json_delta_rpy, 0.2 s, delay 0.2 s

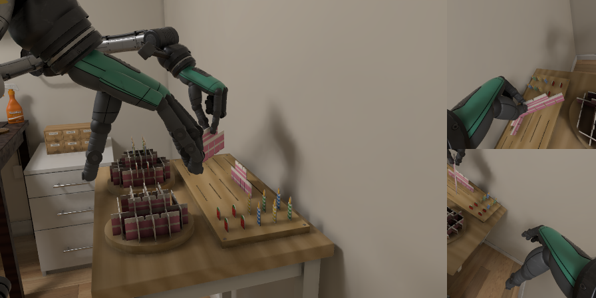R 432 -244 214, 0 0 -100, 100 0 0, 96, tips 15 -12 123, 21 106 124, 4 106 125, -13 107 122, -28 104 102. L 609 91 171, 3 -8 -100, -80 60 -7, 0, tips 15 -41 125, 16 -54 126, 6 -45 65, -10 -42 57, -22 -41 52. Base. Camera 399 -671 355, 29 92 -28, 95 -30 -1

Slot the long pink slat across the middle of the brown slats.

{"left": {"position": {"x": -34.7, "y": -18.5, "z": 0.0}, "rotation": {"roll": -0.7, "pitch": 0.4, "yaw": -11.8}}}
